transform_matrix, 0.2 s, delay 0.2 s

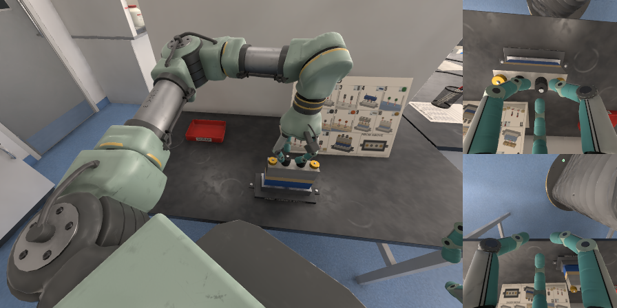R 326 -204 1032, 0 0 -100, 0 100 0, 41, tips 0 -29 146, 24 14 146, -24 14 146. L 448 113 989, 0 0 -100, -90 44 0, 35, tips 0 26 147, 22 -13 147, -22 -13 147. Base. Head 37 46. Camera 90 48 1331, 56 42 -72, 60 -80 0
right matrix: -1.000 0.000 -0.002 0.326 0.000 1.000 -0.001 -0.204 0.002 -0.001 -1.000 1.032; gripper: 0.041; thumb: 0.000 -0.029 0.146; index: 0.024 0.014 0.146; middle: -0.024 0.014 0.146
left matrix: -0.440 -0.898 0.002 0.448 -0.898 0.440 0.004 0.113 -0.005 0.000 -1.000 0.989; gripper: 0.035; thumb: 0.000 0.026 0.147; index: 0.022 -0.013 0.147; middle: -0.022 -0.013 0.147
base: 0.000 0.000 0.000
head: 0.642 0.800

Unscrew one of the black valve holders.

right matrix: -1.000 0.000 -0.003 0.327 0.000 1.000 -0.001 -0.204 0.003 -0.001 -1.000 1.032; index: 0.025 0.014 0.147; middle: -0.025 0.014 0.147
left matrix: -0.438 -0.899 0.003 0.446 -0.899 0.438 0.004 0.115 -0.005 -0.001 -1.000 0.980; middle: -0.022 -0.012 0.147
head: 0.640 0.800
